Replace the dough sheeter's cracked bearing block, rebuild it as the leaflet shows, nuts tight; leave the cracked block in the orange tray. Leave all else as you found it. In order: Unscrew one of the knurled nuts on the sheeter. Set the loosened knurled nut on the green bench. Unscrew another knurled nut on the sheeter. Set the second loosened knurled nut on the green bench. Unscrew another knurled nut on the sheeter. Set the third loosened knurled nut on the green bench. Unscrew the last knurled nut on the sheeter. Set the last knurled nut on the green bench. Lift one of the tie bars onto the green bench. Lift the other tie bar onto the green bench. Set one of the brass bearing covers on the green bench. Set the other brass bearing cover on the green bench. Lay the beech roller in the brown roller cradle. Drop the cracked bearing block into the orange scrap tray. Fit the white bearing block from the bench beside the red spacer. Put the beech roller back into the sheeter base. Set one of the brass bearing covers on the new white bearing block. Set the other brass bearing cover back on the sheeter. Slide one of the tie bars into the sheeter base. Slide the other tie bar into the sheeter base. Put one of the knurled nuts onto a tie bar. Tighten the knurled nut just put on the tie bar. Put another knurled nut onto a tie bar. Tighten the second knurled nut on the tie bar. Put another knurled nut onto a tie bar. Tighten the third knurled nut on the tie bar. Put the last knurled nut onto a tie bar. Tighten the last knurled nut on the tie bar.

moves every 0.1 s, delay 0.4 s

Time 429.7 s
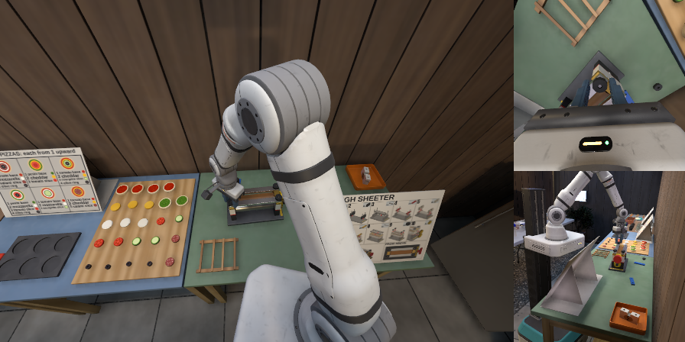C550 R473670348500600499413501550036e506538303

R500499500500436500500
R500499500500436500500
R500500500500435500500
R500500500500435501500
R500500500500436501500
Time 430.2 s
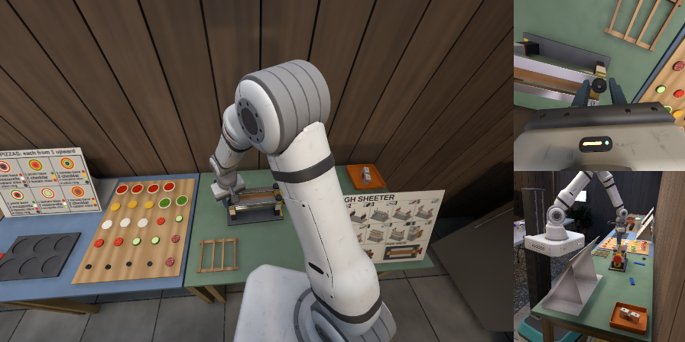C550 R473671348500600500417500444036e506538303

R500500500500436500500
R500500500500435500500
R500500500500435500500
R500500500500436501500
R500500500500436501500
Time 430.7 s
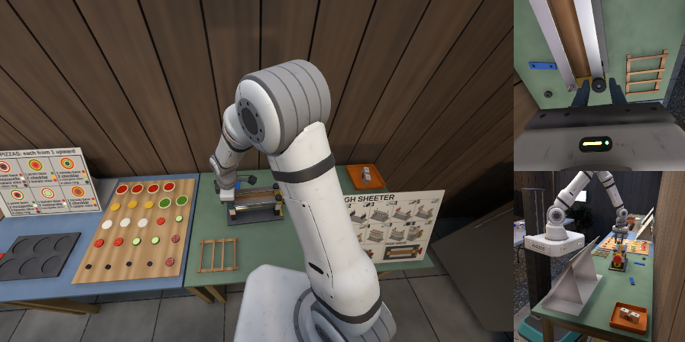C550 R473671348499600499514499401036e506537303

R500500500500436500500
R500499500501439500500
R500499500500460500500
hold
R500500500500497500500
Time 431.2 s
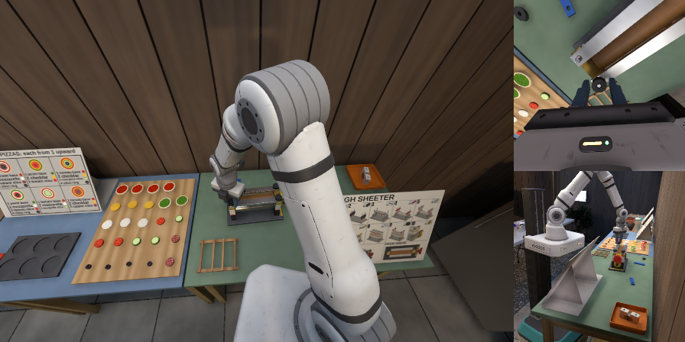C550 R473671348500600499598500480036e506538303

hold
hold
R500500500500512500464
R500500500500526500500
R500500500500544500500
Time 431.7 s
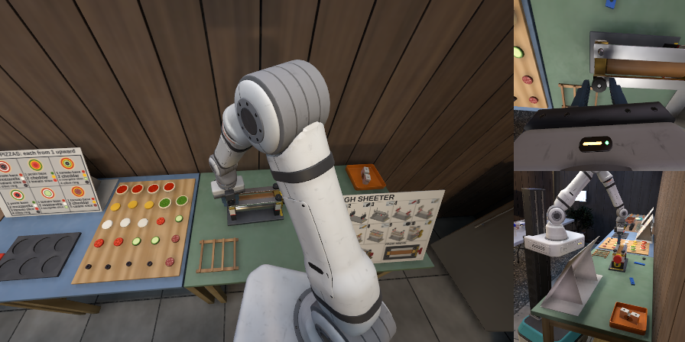C550 R473671348500600499596500526036e505538303

R500500500500556500500
R500500500500563500500
R500500500500564500500
R501500500500564500500
R501500500500564500500
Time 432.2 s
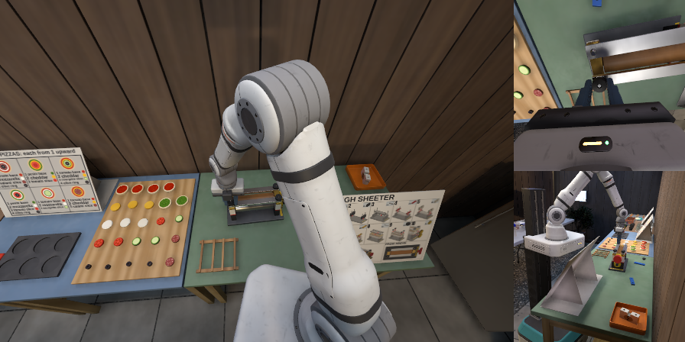C550 R473671348500600499599500484026e506538303

R501500500500565500500
R501500500500565499500
R501500499500565499500
R501500499500564499500
R501500499500564500500
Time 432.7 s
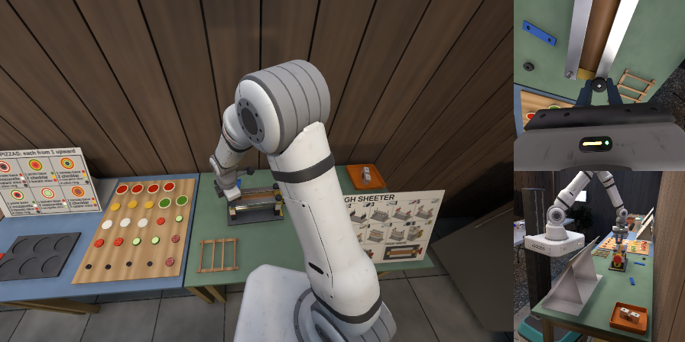C550 R473671349499600500530500405026e506538303

R501500499500564500500
R501500499500565500500
R501500499499565500500
R500500499499565500500
R500500498499564500500
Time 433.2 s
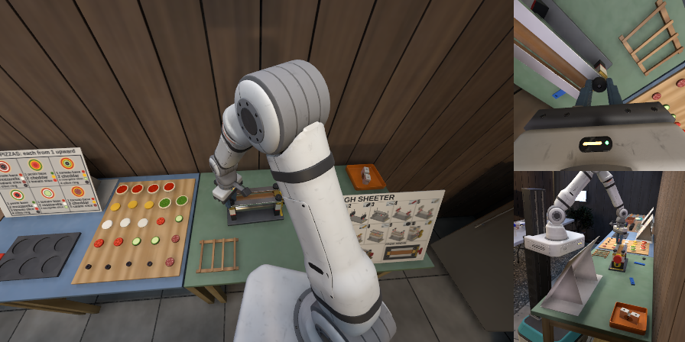C550 R473671349500600500427500431026e506538303

R500500499500564500500
R500500499500564500500
R500500499500565500500
R500500499499565500500
R500500499499565500500
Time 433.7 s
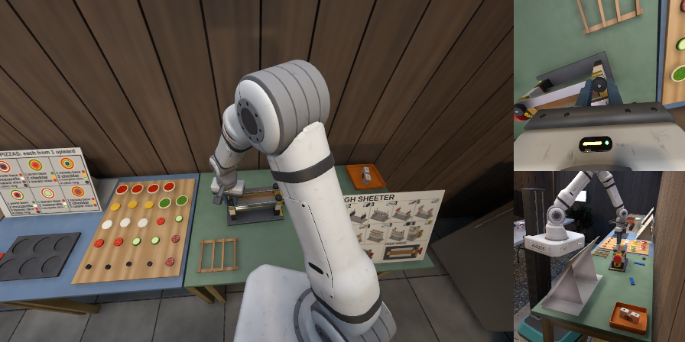C550 R473671348500600500406500535026e505538303

R500500499500564500500
R500500499500564499500
R500500499499559499514
R500500499499529500510
R500500500500492500500
